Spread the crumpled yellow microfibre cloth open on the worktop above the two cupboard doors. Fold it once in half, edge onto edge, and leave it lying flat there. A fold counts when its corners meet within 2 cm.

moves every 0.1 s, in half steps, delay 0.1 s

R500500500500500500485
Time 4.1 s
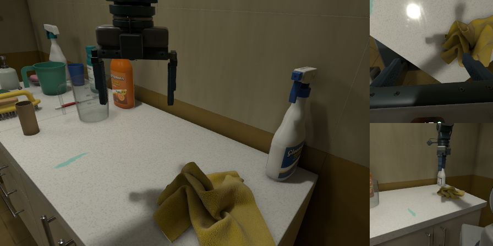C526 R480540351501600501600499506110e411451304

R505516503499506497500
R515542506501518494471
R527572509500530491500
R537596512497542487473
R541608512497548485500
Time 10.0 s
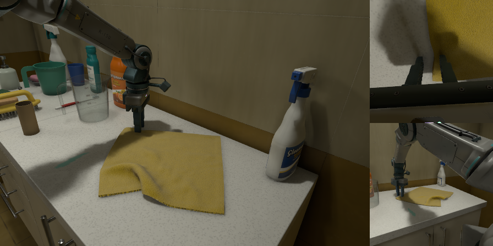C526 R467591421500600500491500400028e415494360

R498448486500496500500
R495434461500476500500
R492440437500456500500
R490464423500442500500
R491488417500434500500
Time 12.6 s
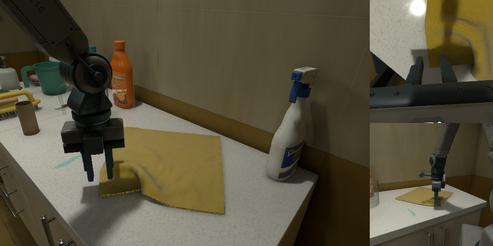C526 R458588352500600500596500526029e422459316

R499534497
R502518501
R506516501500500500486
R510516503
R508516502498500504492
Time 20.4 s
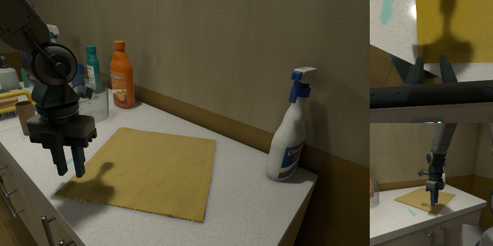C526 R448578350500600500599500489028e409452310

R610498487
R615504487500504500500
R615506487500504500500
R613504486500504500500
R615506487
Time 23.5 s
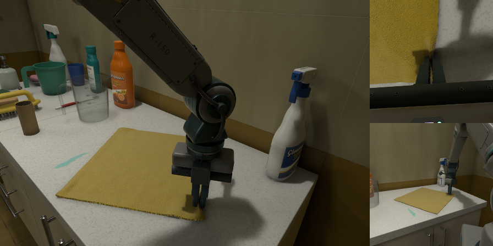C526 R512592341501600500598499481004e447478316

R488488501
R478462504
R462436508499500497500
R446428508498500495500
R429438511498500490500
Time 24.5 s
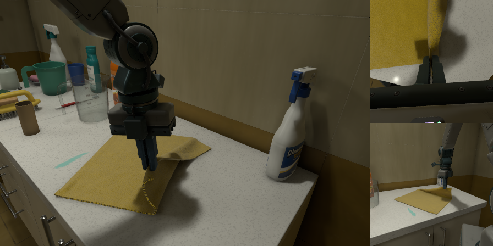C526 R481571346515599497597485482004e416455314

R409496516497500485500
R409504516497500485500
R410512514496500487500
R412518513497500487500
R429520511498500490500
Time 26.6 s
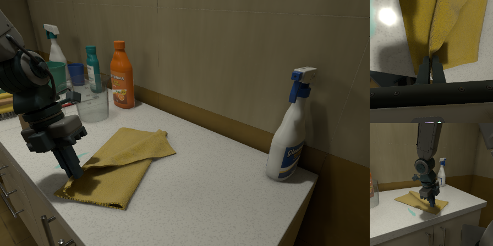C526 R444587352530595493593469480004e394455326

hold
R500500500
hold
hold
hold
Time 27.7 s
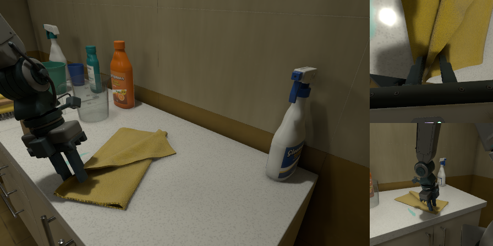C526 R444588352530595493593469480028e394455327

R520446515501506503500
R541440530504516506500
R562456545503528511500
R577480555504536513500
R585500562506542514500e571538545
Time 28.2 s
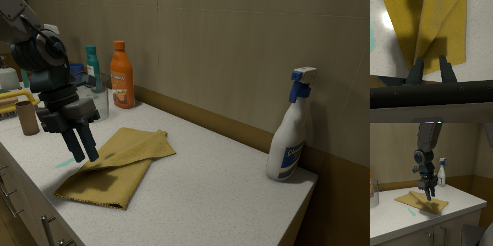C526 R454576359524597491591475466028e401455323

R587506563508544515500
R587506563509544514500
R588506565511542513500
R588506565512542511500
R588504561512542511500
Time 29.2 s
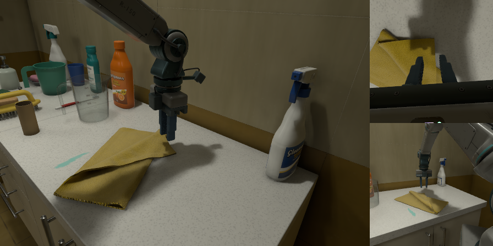C526 R493578387499600500552500415028e431479339

hold
hold
R493520496
R488542492
R488554492500498500500
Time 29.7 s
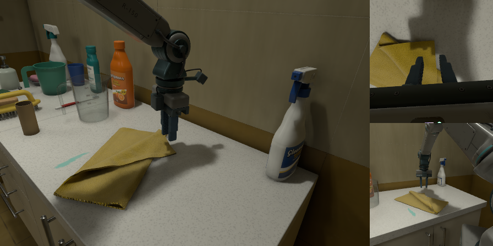C526 R492580386500600500552500415028e431480340

R492552494
R496546495
R496536498
R496520503
R495508506500500500486
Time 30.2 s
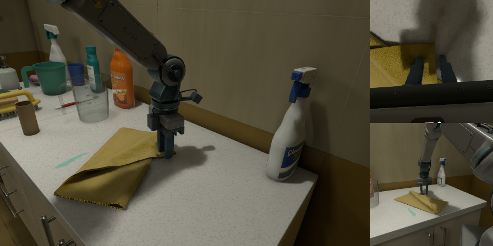C526 R490591385500600500553500415028e433483341

R493510510
R494508508498500499493
R495508506498500499493
hold
hold
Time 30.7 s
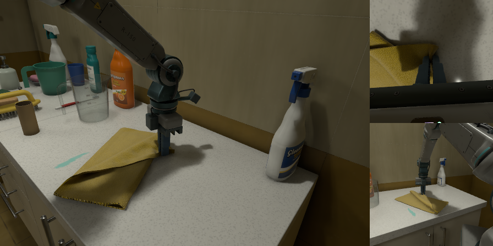C526 R489591387500600500553500415005e432483342

hold
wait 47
R493488505500496500500
R486468511500490500500
R475444519498482499500
R465432525499476497500
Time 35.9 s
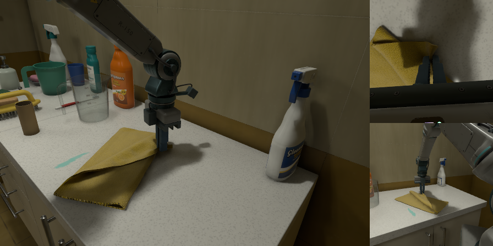C526 R487585389500600500559500419005e429480341

R454436533499466497500
R445450537499456497500
R437468544498450499500
R433482547496448498500
R432498549497446496500
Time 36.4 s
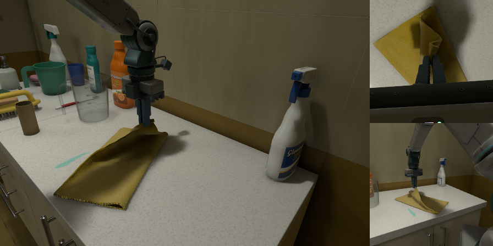C526 R472573399503600499586497448005e420473341

R434508545499448497500
R448512536498458499500
R462512526498472499500
R479508514500486500500
R491502504500494500500
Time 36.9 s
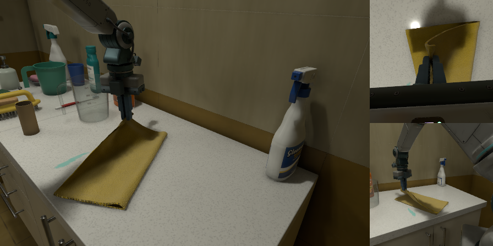C526 R459576408505600499598495479005e416474344

hold
R503500499
hold
hold
hold
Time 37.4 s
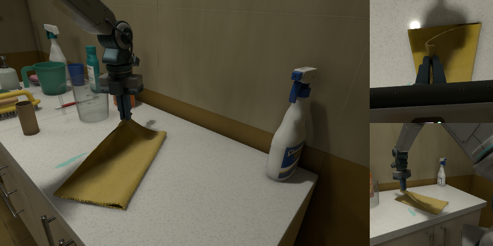C526 R460576408505600499598495479005e416474344

R485510508
R474522516
R475538519
R486548515
R492550512
R495542511
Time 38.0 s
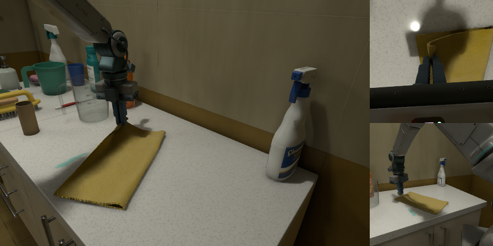C526 R455584412505600499598495479005e416478349

R497526505
hold
hold
hold
hold
R500500500500500500523
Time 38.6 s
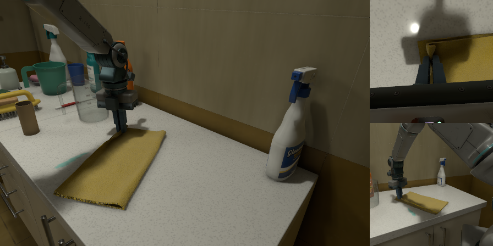C526 R455589413505600499598495479005e416480350

hold
hold
hold
R500484500
R499458502
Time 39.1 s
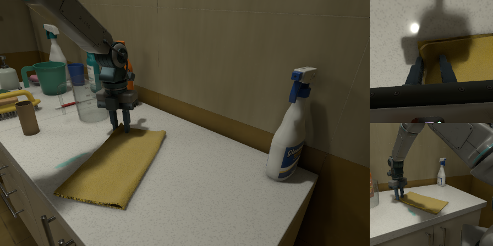C526 R455589413505600499598495479028e416480350

R496428503
R493408505501500503500
R488394510500500504500
R486388513502500505500
R486400513502500505500
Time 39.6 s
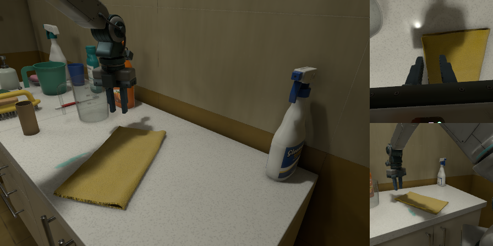C526 R453567414503600499598497479028e412471343

R491424509500500504500
R493456505500500504500
R495482504
hold
hold
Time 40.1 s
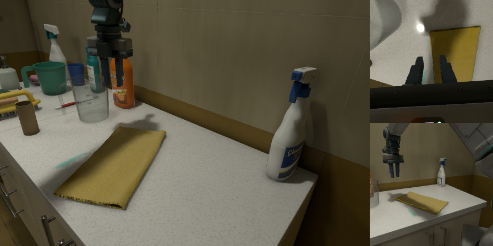C526 R451552416500600500598500479028e411469341

hold
R501500498
hold
hold
hold
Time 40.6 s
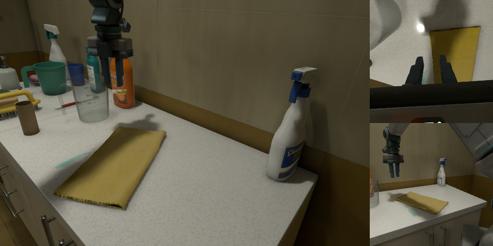C526 R451553416500600500598500479028e412469341

hold
hold
hold
hold
hold
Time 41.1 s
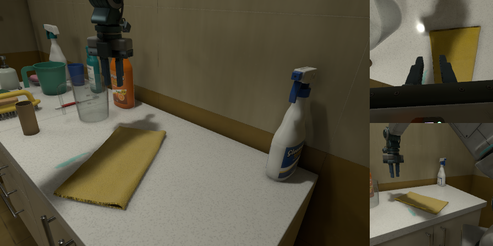C526 R451553416500600500598500479028e412469341

done
